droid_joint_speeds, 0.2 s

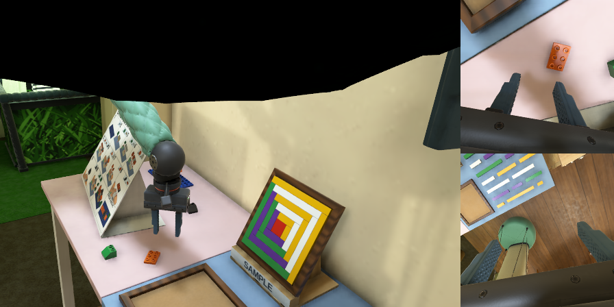R joints 65 71 -41 122 -84 115 -132, 599 -436 617, 0 0 -100, 0 -100 0, 110. L joints 73 50 -114 109 64 -60 -48, 618 249 76, 0 0 -100, -89 46 0, 48. Torso joints 887. Base. Camera 423 -633 672, 35 86 -38, 93 -35 6

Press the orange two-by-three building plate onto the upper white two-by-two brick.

[0.00, -0.01, 0.00, -0.01, -0.01, 0.00, -0.01, 0.00, -0.13, -0.02, -0.07, 0.16, -0.27, 0.01, 0.29, 0.56, 0.000, 0.000, 0.000, 0.00]
